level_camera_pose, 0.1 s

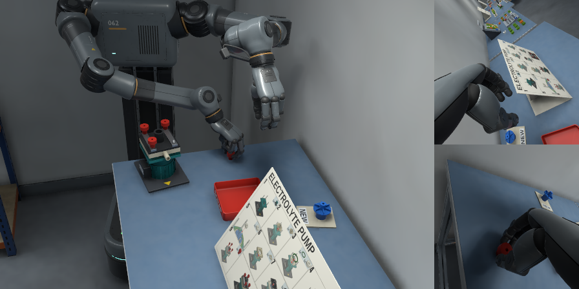R 70 1038 1423, 0 100 1, 86 1 -52, 19, tips 17 28 123, 25 63 124, 6 63 124, -14 43 56. L 132 700 1106, 1 100 1, -35 -1 94, 33, tips 16 -22 124, 26 -72 125, 6 -72 125, -13 -41 67. Base. Camera 1066, 1 58 82, 100 -2 0
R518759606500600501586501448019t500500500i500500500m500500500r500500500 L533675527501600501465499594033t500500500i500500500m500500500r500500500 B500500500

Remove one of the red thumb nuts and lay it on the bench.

R518759606499600501587501451005t500502500i500499500m500499500 L533675526501600501465499594034
